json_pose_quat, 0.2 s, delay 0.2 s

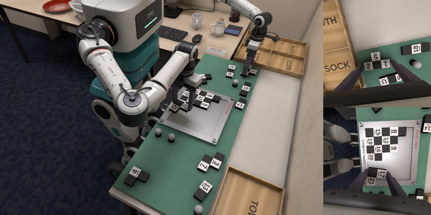R 346 -103 91, 0 0 -100, 98 -19 0, 67. L 532 353 47, 0 0 -100, -6 -100 0, 112. Base. Camera 586 -760 788, -32 62 -72, 89 45 -1
{"right": {"position": [0.346, -0.103, 0.091], "rotation": [0.002, -0.770, -0.638, 0.000], "gripper": 0.067}, "left": {"position": [0.532, 0.353, 0.047], "rotation": [0.001, -1.000, 0.031, 0.001], "gripper": 0.112}, "base": [0.000, 0.000, 0.000]}

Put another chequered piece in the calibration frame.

{"right": {"position": [0.341, -0.081, 0.068], "rotation": [0.001, -0.710, -0.705, 0.001], "gripper": 0.061}}
